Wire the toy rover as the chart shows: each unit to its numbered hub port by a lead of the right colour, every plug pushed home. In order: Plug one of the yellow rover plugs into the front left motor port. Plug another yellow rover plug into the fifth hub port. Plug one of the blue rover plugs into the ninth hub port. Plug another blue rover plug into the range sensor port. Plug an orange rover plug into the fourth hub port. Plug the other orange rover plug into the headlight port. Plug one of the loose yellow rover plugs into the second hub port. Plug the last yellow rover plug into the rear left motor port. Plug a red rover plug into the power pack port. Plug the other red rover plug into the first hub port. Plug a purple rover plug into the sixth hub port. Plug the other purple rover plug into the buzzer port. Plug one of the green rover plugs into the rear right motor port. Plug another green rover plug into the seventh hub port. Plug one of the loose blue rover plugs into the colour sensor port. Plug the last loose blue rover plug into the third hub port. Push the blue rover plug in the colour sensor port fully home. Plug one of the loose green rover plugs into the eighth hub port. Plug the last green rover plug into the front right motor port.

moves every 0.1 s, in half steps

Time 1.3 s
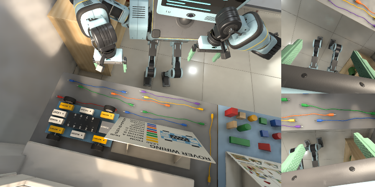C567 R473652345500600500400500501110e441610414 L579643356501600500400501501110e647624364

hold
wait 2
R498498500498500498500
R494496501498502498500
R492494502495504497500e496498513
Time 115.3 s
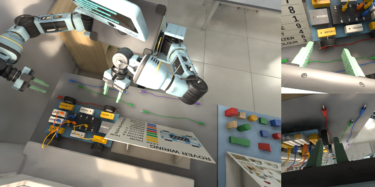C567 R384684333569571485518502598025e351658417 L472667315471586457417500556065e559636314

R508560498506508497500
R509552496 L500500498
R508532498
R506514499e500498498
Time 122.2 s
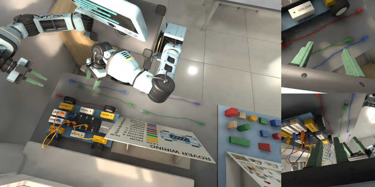C567 R387671335569570483525499597025e351657418 L441680341460586468438501579065e527639316

R470592504
R488588500
R504580497e498520513
R507558496
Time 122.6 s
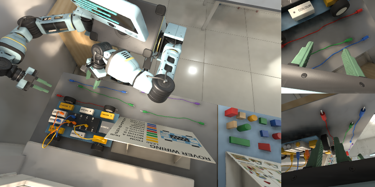C567 R384691335569570483525499597025e350663421 L441681341460586468438501579065e527639316

R506534497
R504516499
hold
R500500500
hold
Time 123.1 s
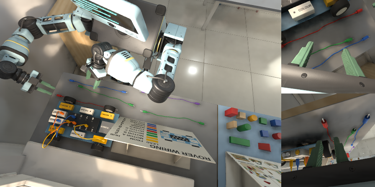C567 R385695335569571482526499597025e350665421 L441681341460586468438501579065e527639316

R500502500
R504516497
R507534496
R511550496
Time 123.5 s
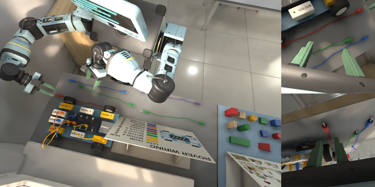C567 R386700334569571482526499597025e351666421 L441681341460586468438501579065e527639316

R513558495
R509544496498500500500
R506524499
hold
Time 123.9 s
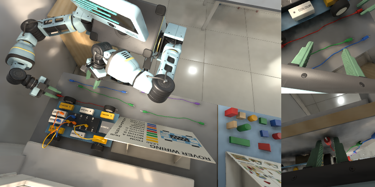C567 R388709334569571482526500597025e351669421 L441681341460586468438501579065e527639316

R500502500
R500500500500500500475
hold
R500500500
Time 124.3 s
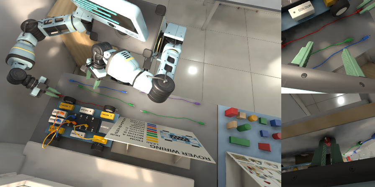C567 R388709334569571482526500597012e351669421 L441681341460586468438501579065e527639316

hold
hold
hold
R498484500
R496464503
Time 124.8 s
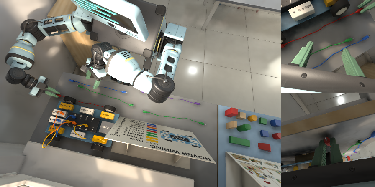C567 R388706334569571482526500597011e351669421 L441681341460586468438501579065e527639316

R503438506500500498500e498478502
R516420507499500496500e498474502
R530410508499500494500e498472502
R544408508498500492500e498476502
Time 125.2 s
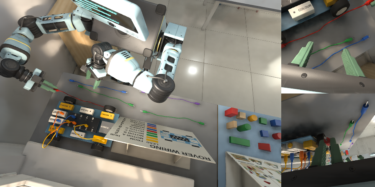C567 R392688336571568481526500597011e350664422 L441681341460586468438501579065e527639316

R551406508498500490500e500476498
R553404510498500490500
R553404510498500490500
R553406508498498490500
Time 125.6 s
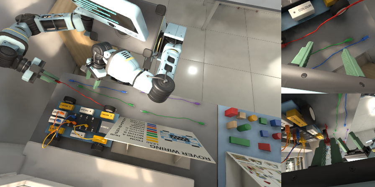C567 R404667338575563480526499597011e351659421 L441680341460586468438501579065e527639316

R553406508496498491500
R553408510496500491500
R546420507498500492500e506468487
R538434505499500494500e507474482
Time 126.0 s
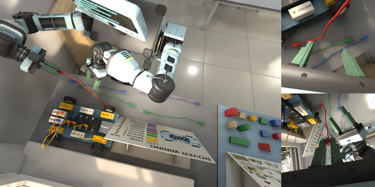C567 R415648340579558480525500597011e352653417 L441680341460586468438501579065e527639316

R531450500e506484480
R524464495500500498500e505484485
R521466494
R519468494
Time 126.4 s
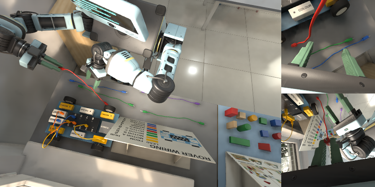C567 R420640339579557479525500597011e353649413 L441681341460586468438501579065e527639316

R518468497
R514464497
R506456499
R502448500500500502500
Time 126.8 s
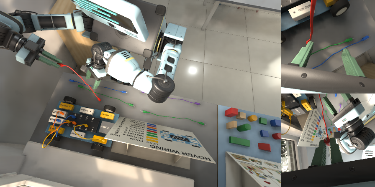C567 R422633338579557480525500597011e355645409 L441681341460586468438501579065e527639316

R500432500502500508500
R500416498503500514500e534444455 L502500502
R498408500505500517500e544434453 L512500510
R498410500506502519500 L522500518500502500500
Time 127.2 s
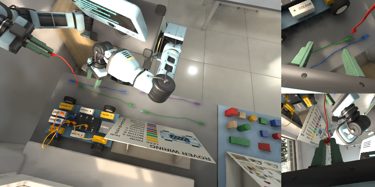C567 R422613338573566482525499597011e362633401 L443681342460586468438501579065e527639316

R498432502503502516500 L525500522
R500458500502500510500 L520500520
R498482498 L511500512
hold
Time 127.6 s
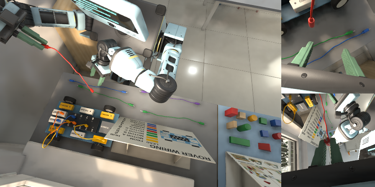C567 R422604339569571482526499597011e369624396 L446681346460586468439501579065e529638316

R500500500
L500500502500502500500
hold
L500500500
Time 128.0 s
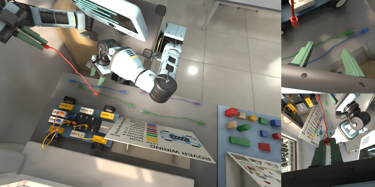C567 R422604339569571482526499597011e369624397 L446681346459586468440501580065e529639316

hold
hold
hold
hold
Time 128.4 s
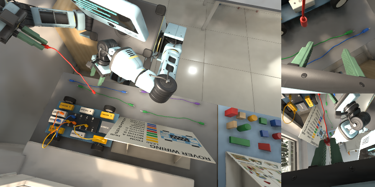C567 R422604339569571482526499597011e369624397 L446681346459586468439501580065e529639316

hold
hold
hold
hold
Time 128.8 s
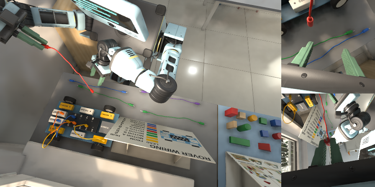C567 R422604339569571482526499597011e369624396 L446681346459586468439501580065e529639316

hold
hold
hold
hold
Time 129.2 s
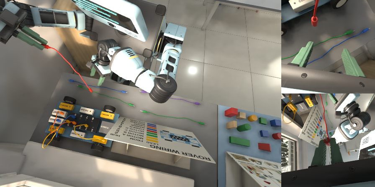C567 R422604339569571482526499597011e369624397 L446681346459586468439501580065e529639316

hold
hold
hold
hold
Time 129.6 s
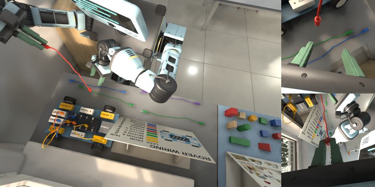C567 R422604339569571482526499597011e369624397 L446681346459586468439501580065e529639316

hold
hold
hold
hold
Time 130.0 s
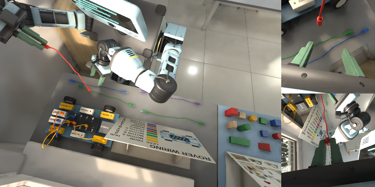C567 R422604339569571482526499597011e369624397 L446681346459586468439501580065e529639316

hold
hold
hold
hold
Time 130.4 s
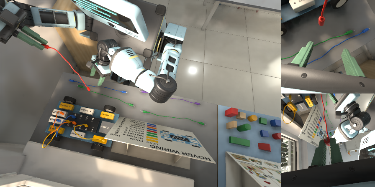C567 R422604339569571482526499597011e369624397 L446681346459586468439501580065e529639316

hold
hold
hold
hold
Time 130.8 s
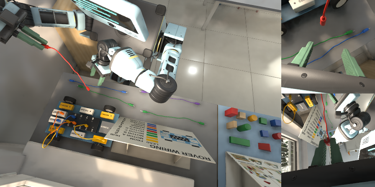C567 R422604339569571482526499597011e369624396 L446681346459586468439501580065e529639316

hold
hold
hold
hold
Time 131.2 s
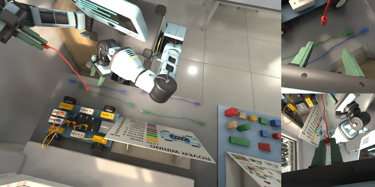C567 R422604339569571482526499597011e369624397 L446681346459586468439501580065e529639316

hold
hold
hold
hold
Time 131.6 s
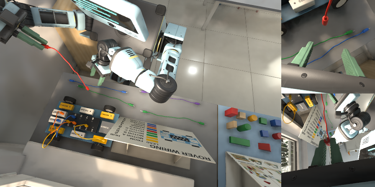C567 R422604339569571482526499597011e369624397 L446681346459586468439501580065e529639316

hold
hold
hold
L498500488502500500471
L493500475
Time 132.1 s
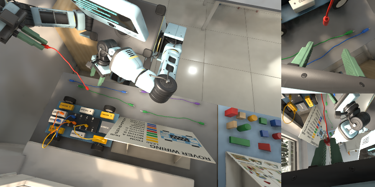C567 R422604339569571482526499597011e369624397 L446681346459586469440501580065e529639315

L482500461502500502500
L470500453e506504497
L467500458e496502501
L468498470
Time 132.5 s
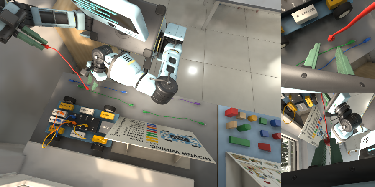C567 R422604339569571482526499597011e369624397 L440680336459586470440499580036e530640315

L476500482
L486502491
L495500495
hold
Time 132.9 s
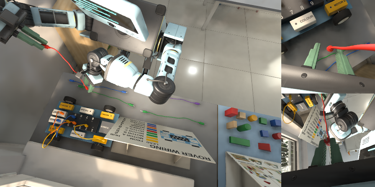C567 R422604339569571482526499597011e369624397 L437681333459586470440499580036e528641315

hold
L500500500500500500464
hold
hold
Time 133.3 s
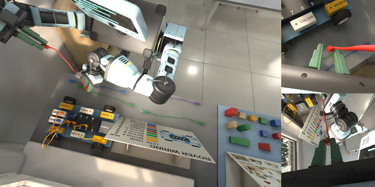C567 R422604339569571482526499597011e369624397 L437681333459586470440499580016e528641315

hold
hold
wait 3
R492506502 L510492498506494501500
R483514505 L521484494513488502500
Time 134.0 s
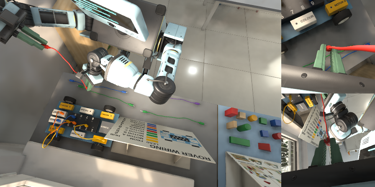C567 R421605339569571482526500597011e369624397 L438680333459587471438498578012e529641315

R473522507 L532474488519484502500
R469528510 L540466486525478503500
R469532508 L540460486529476502500
R475532507 L534458487529476502500
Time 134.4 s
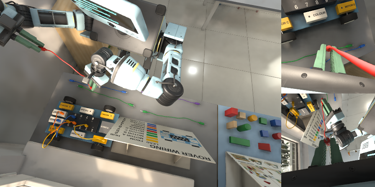C567 R415611340569570482526500597011e364629400 L446673330461590480427483566012e537641313

R478532504 L528460488527474503500
R482532503 L525460491527474503500e524490497
R484532503 L521460494529476502500e520490500
R486532503500500502500 L521460494529476502500e520492500
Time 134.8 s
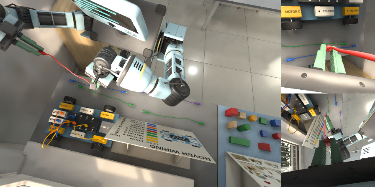C567 R411617341569570482526500597011e361634404 L451665328461592491418470549012e543640313

R490534502 L517460493527476503500e518492500
R492532500 L515460493527476503500
R494532499 L513458495529474502500
R498532498 L511458496529474502500
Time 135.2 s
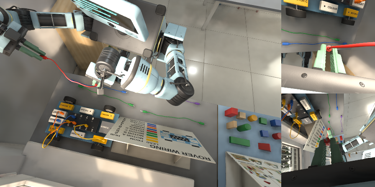C567 R409625341568571482526500597011e358639406 L455655327460591505411459521012e546638313

R500532498 L507458496527476503500
R501532496e492514512 L506458497527476503500
R503532495e493512514 L504458497527476503500
R505530495 L502458498527476503500
